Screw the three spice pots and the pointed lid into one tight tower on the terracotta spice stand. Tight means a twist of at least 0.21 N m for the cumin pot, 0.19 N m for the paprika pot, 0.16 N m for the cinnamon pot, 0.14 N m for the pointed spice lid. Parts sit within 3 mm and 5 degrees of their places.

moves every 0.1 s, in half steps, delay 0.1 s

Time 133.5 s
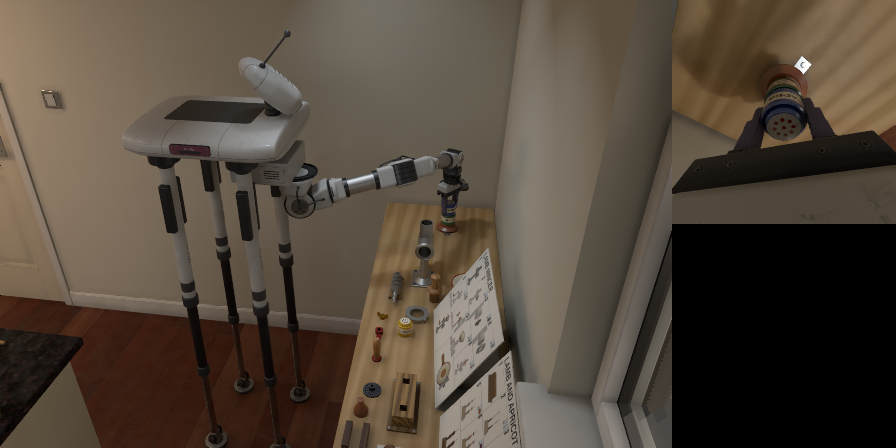C531 R610790756500600500412500453052e553713687

R500502500500610500500
R500502500500602500500e494480510
R500502500500564500500
R500502500500524500500
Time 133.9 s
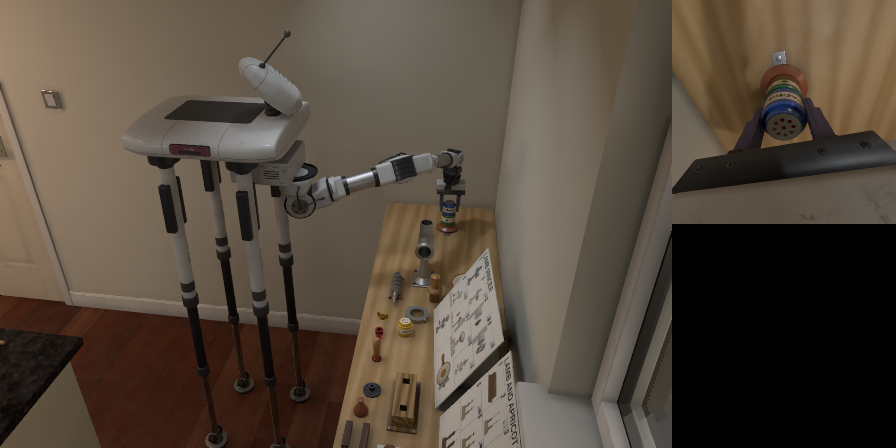C531 R610790756500600500403500526052e553710689

hold
hold
R500502500500500500514
R500502500500500500513
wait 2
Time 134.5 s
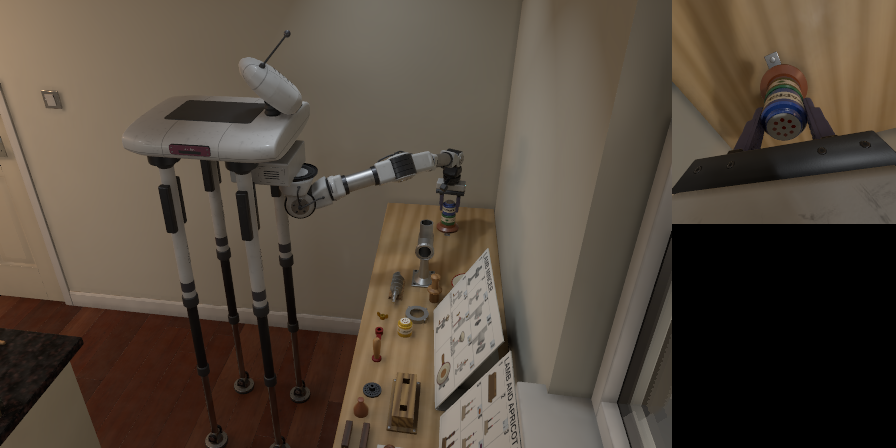C531 R610790756500600500405500530052e552710689

hold
hold
R500500500500492500500
R500500500500450500500
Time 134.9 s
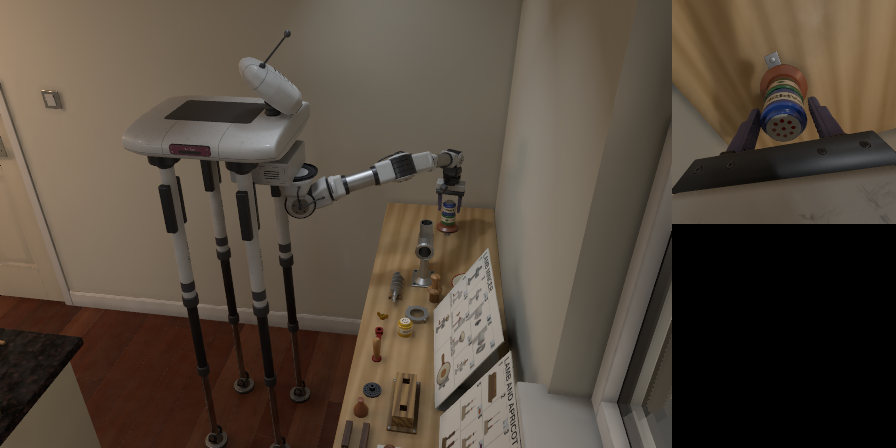C531 R610791756500600500405500530065e553710689

R500500500500406500500
R500498500500386500500
R500498500500384500500
R500500500500382500500
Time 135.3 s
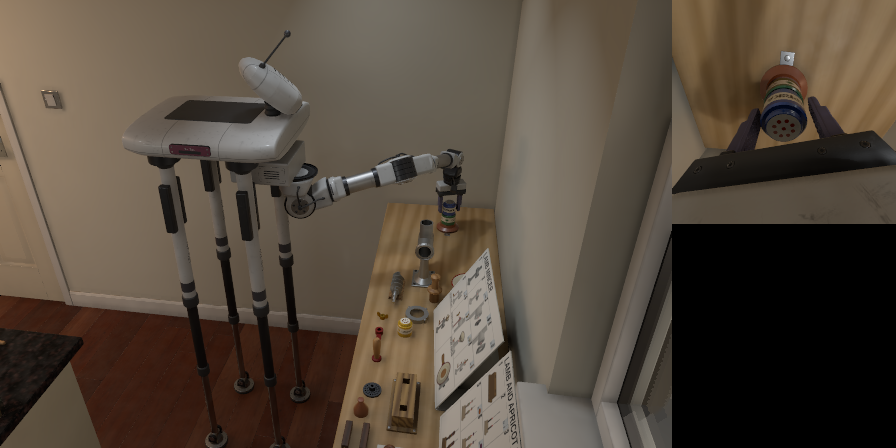C531 R610790756500600500407499464065e553713687

R500502500500382500500
R502500501501382498500
R501500498501382498500
R501500498500382500500
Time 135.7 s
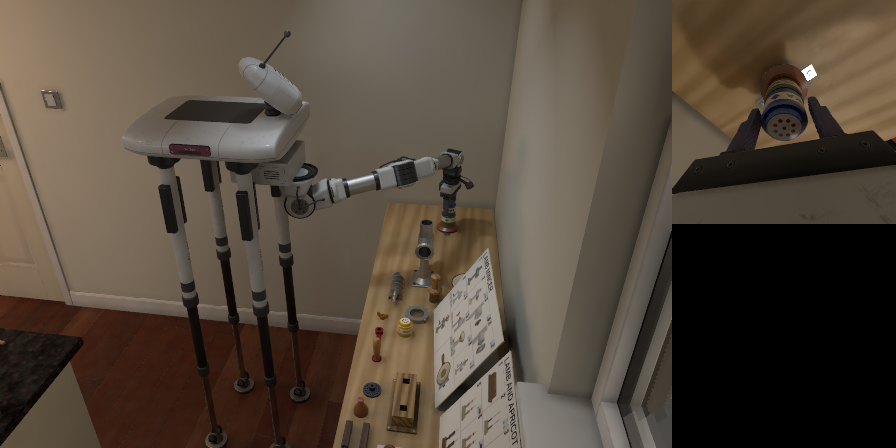C531 R610791756500600500468500405065e554716686

R500500500500382500500
R499500502500382500500
R499500502500382500500
R500500500500382500500
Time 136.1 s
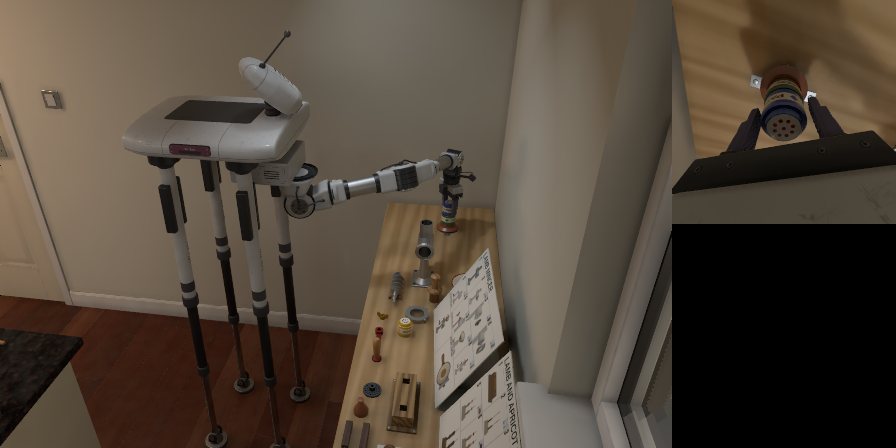C531 R610791756500600500553500415065e555718685

R501500498500382500500
R500500500500382500500
R500500500500382500500
R500500500500382500500
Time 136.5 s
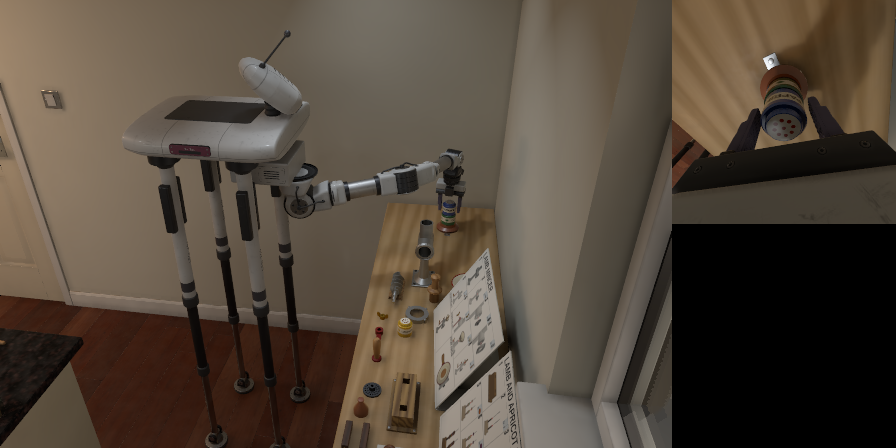C531 R610791756500600499599500486065e555721684

R500500500500382500500
R500500500500382500500
R500500500500382500500
R500500500500382500500
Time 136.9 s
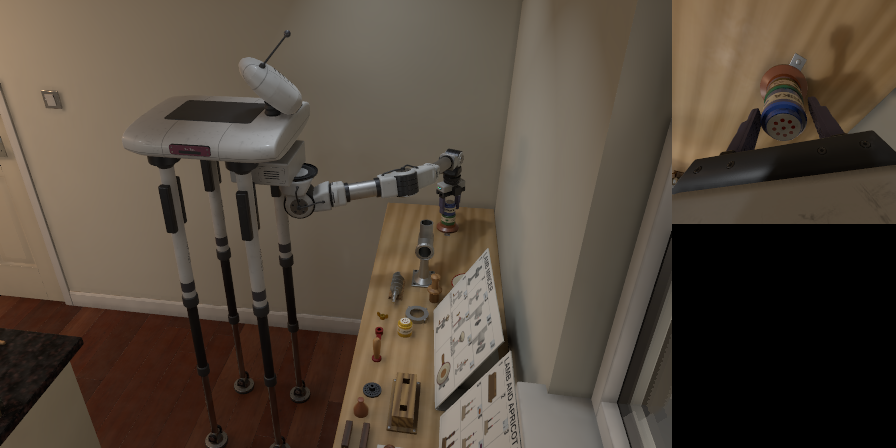C531 R610791756500600499574500567065e555722684

R500500500500382500500
R500500500500382500500
R500500500500382500500
R500500500500382500500
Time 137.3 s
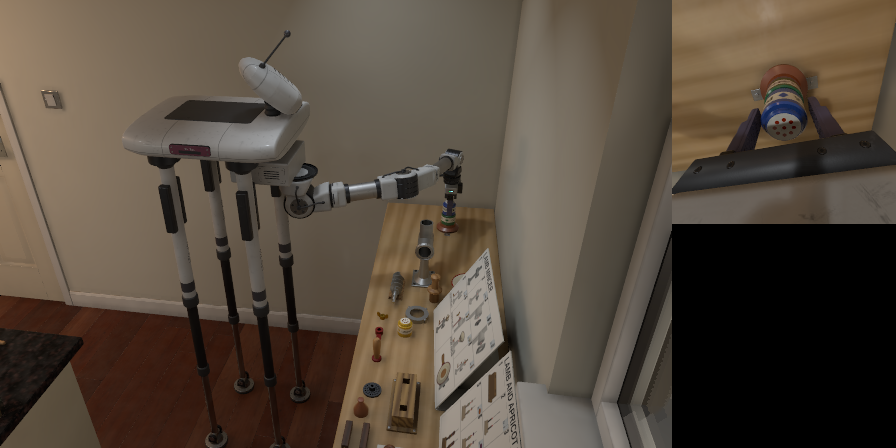C531 R610791756500600500496500600065e555724683

R500500500500390500500
R500500500500430500500
hold
hold
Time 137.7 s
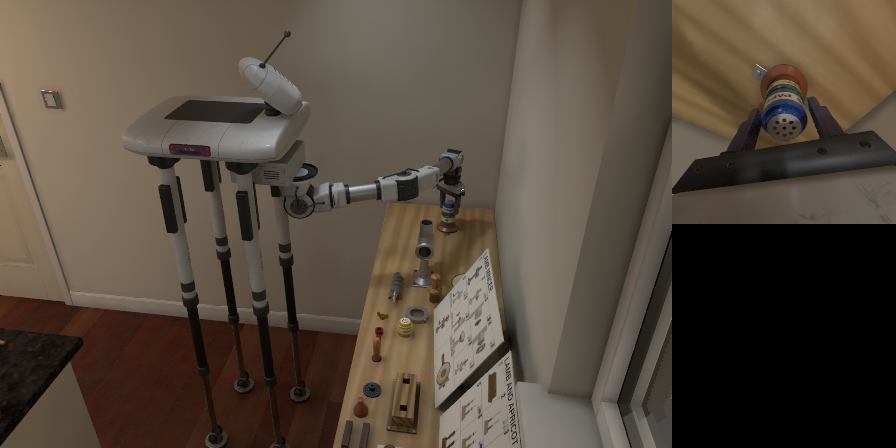C531 R610791756500600500437500578065e555725683

hold
R500500500500500500483
hold
hold
hold
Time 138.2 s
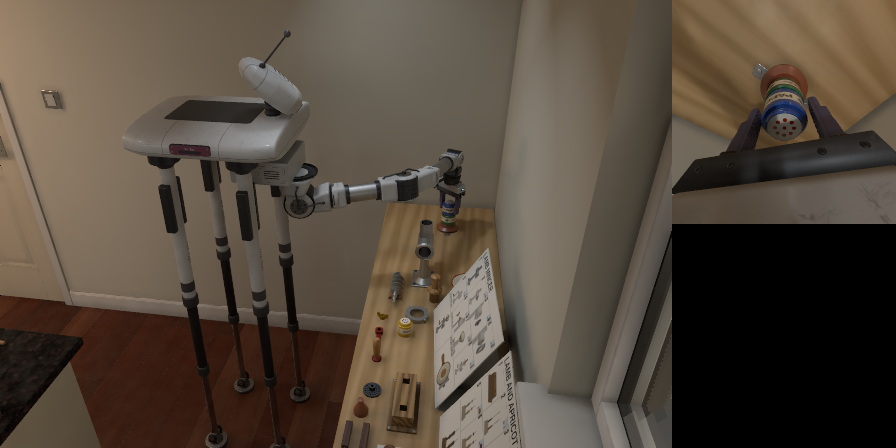C531 R610791756500600500437500578052e555725683

hold
hold
R500500500500524500495
R500500500500568500500
R500502500500598500500
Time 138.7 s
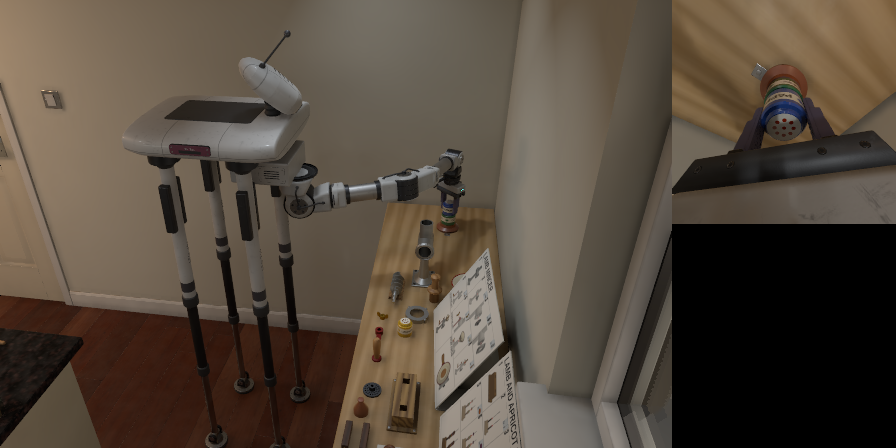C531 R610791756500600500448500585052e555725683

R500502500500608500500e500490504
R500502500500610500500
R500502500500610500500
R500502500500610500500
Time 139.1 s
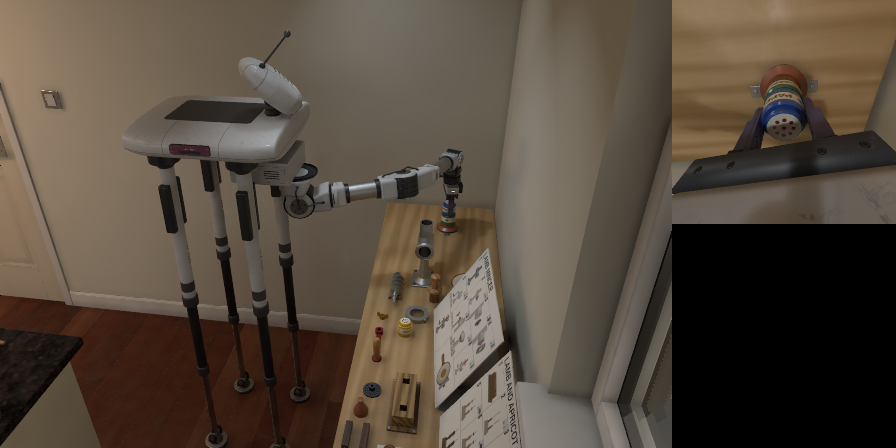C531 R610791756500600500525500597051e555723683

R500502500500610500500
R500502500500610500500
R500502500500610500500
R500502500500610500500
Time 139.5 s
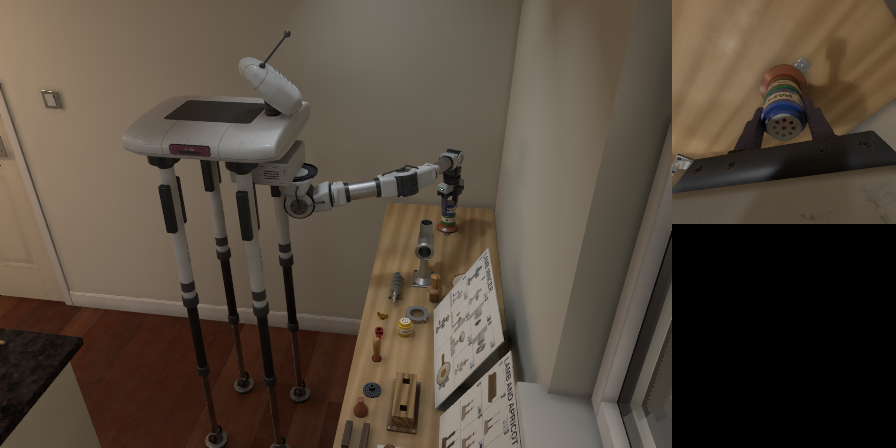C531 R610791756500600499582500557051e555722684

R500502500500608500500
R500502500500608500500
R500502500500610500500e498486506
R500502500500610500500
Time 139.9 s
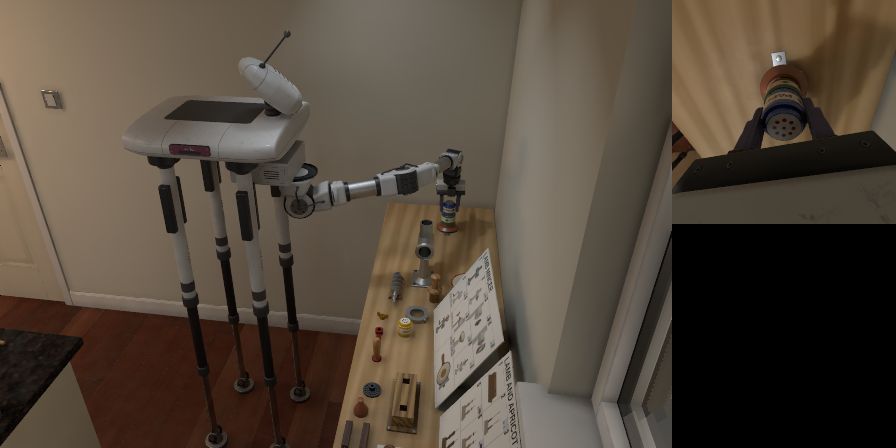C531 R610791756500600499595500470051e555720685

R500502500500610500500
R500502500500610500500
R500502500500610500500
R500502500500610500500
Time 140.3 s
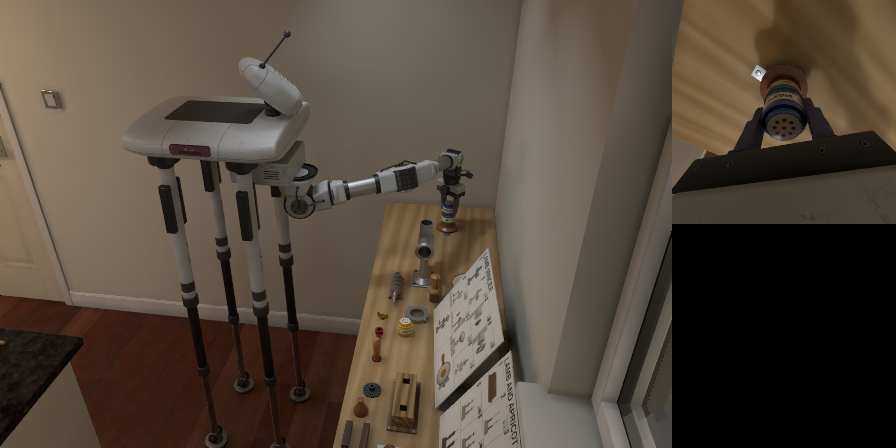C531 R610791756500600499543499410051e554718685

R500502500500610500500
R500502500500610500500
R500502500500610500500
R500502500500610500500
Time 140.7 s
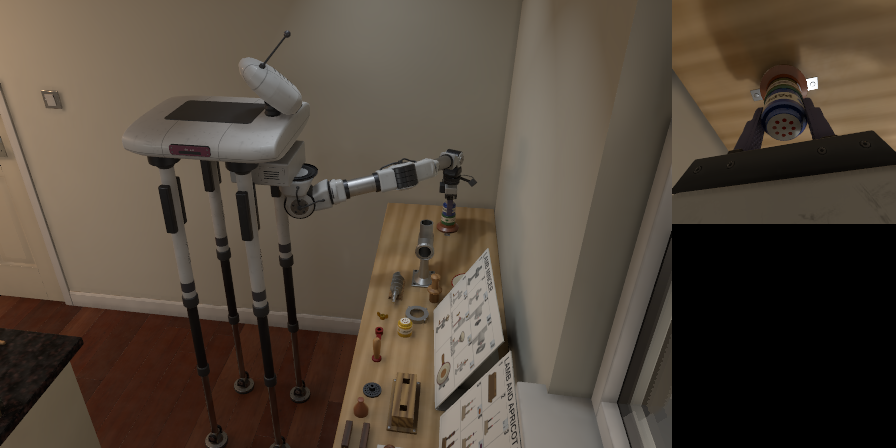C531 R610791756500600499464499407051e554716686

R500502500500608500500
R500502500500608500500
R500502500500610500500
R500502500500604500500
